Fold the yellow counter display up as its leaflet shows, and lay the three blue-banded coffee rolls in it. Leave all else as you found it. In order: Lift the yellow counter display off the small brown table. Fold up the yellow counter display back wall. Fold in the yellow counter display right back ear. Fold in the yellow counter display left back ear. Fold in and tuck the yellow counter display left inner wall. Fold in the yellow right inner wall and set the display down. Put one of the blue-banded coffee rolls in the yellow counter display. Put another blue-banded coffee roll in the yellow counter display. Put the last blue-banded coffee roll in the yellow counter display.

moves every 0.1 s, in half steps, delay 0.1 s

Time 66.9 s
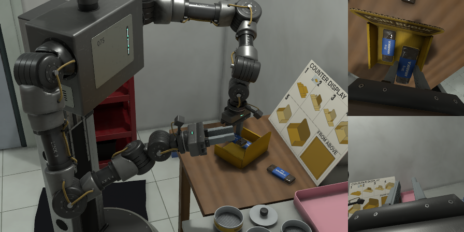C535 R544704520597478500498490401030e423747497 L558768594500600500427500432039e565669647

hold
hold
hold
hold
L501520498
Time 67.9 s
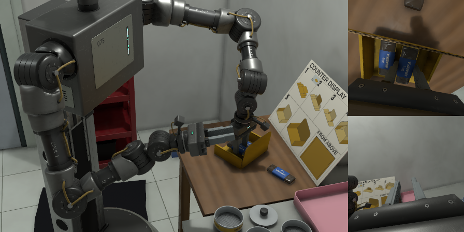C535 R544704520597478500498490401030e423747497 L563780591499600500428500430039e564676642

L521514518
L517504517
L507500508
L497500498
L481500481
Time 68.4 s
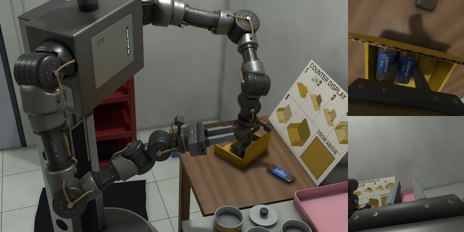C535 R544704520597478500498490401030e423747497 L567783595500600500428500430039e563679645

L471500471e501500476
L468500469
L475500474
L483502485
L492502494500500500510
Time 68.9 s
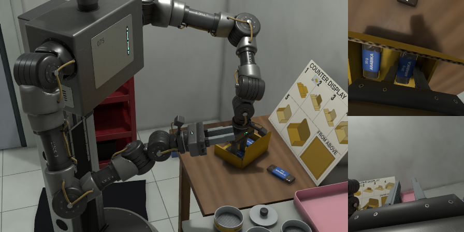C535 R543704520597478500498490401030e423747497 L561783588500600500428500430039e563679639

L498502499500500500506
hold
hold
L500500500
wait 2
L500486500
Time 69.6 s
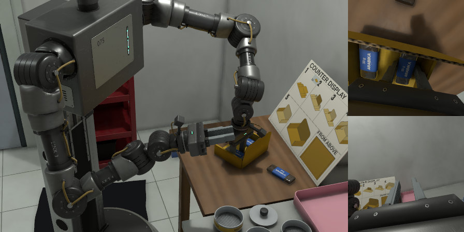C535 R544704520597478500498490401030e423747497 L560783588500600500428500430045e563680638

L500468500
L500440500
L500418500
L504398495e511430513
L510398493e508428506
